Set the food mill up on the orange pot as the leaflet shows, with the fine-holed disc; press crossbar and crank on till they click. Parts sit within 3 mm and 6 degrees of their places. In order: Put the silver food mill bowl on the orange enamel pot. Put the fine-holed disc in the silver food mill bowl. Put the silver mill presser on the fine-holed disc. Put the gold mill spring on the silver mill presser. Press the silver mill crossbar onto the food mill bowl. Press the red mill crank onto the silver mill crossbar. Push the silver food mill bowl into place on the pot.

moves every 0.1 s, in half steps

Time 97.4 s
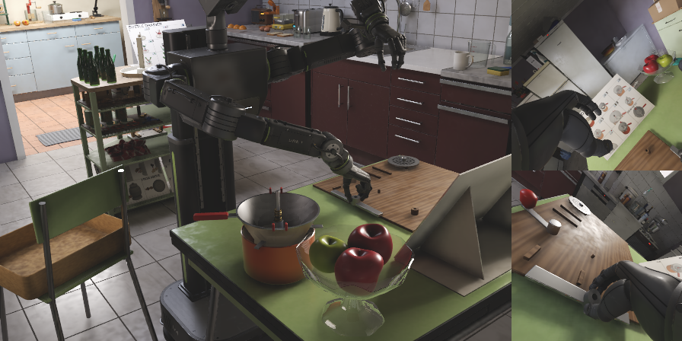C521 R566660600501600501594499533021t513522605i520555606m505555605r492534556l482533550e476590576 L587567606510597476461526588042t512488604i520434605m505433605r492466555l482467550e588563703

Rt500506498i499497499m500499499r500500499l500500499
Rt501511498i500495499m500498499r500500497l500500498
Rt500509498
Rm500497499l501500498
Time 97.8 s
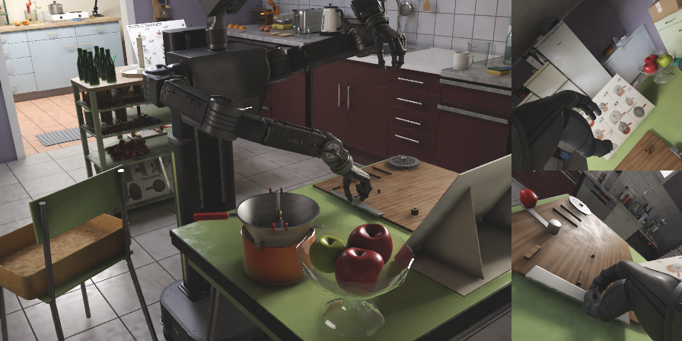C521 R566660600501600501594499533019t513523604i520554605m505556605r492534553l482533548e476590576 L587567605510597476461526588042t512488604i520434605m505433605r492466555l482467550e588563703

Rm500496499r500500498l501500498
Rr500500498
Rr500500498l500500498
Rt501508498r500500498l500500498
R494484499500502500500r500500498
R492460495500504500500r500500498l500501498e500468493
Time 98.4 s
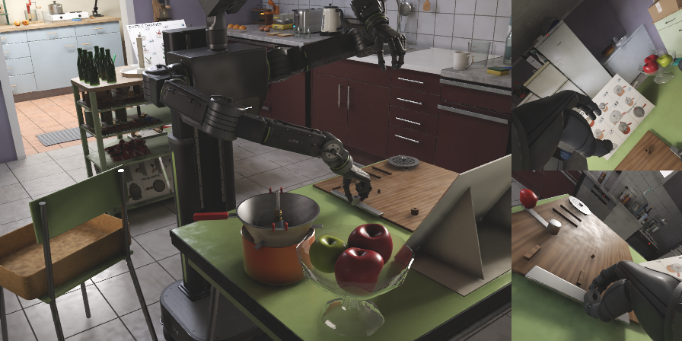C521 R566660600501600501595499533019t513523604i520554606m505555605r492533550l482533545e476590575 L587567605510597476461526588042t512488604i520434605m505433605r492466555l482467550e588563703

R482436480500508500500
R464420459500512500500
R446414435500516500500t501509498i499495498r500501499l500501499
R431418416500518500500i499494498m499495498
